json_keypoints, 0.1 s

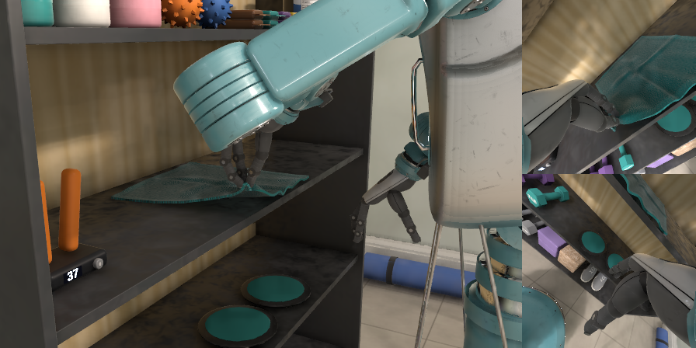R 252 -88 608, -17 0 -99, 99 0 -17, 96, tips 15 -12 123, 21 106 124, 4 106 125. L 446 134 756, 8 0 -100, -100 -4 -8, 0, tips 16 -40 125, 23 -52 126, 3 -51 125. Camera -1 922 1001, 45 -86 -25, -88 -47 0
{"right": {"points": [272.0, -88.3, 726.6, 194.7, -88.2, 618.0, 309.1, -88.3, 598.6], "thumb": [15.0, -12.0, 123.1], "index": [21.2, 105.6, 124.3], "middle": [4.0, 106.3, 125.3]}, "left": {"points": [437.0, 133.7, 875.9, 436.2, 133.2, 755.5, 456.1, 133.9, 757.0], "thumb": [15.9, -39.8, 124.9], "index": [23.2, -52.1, 125.8], "middle": [3.3, -50.7, 124.7]}}

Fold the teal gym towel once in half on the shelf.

{"right": {"points": [271.9, -88.3, 726.6, 194.6, -88.2, 618.0, 309.0, -88.2, 598.6]}, "left": {"points": [430.5, 100.0, 904.3, 436.3, 100.6, 784.1, 456.1, 101.5, 786.7], "thumb": [20.5, -81.6, 101.2], "index": [18.3, -25.1, 111.0], "middle": [4.9, -37.5, 117.3]}}
